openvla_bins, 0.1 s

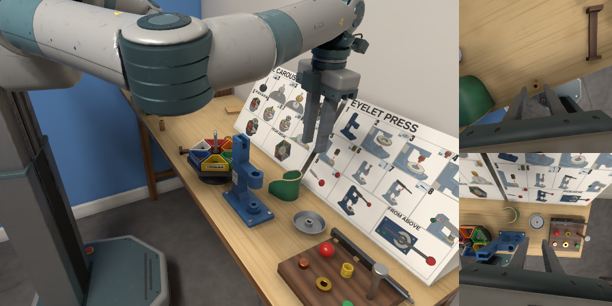R 185 -24 656, -1 86 52, 40 48 -78, 35. L -280 -170 1223, -1 86 52, 24 50 -83, 45. Base. Camera 574, 1 -86 -52

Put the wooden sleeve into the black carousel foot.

128 128 128 128 128 128 69 128 130 130 128 128 128 95 128 128 128
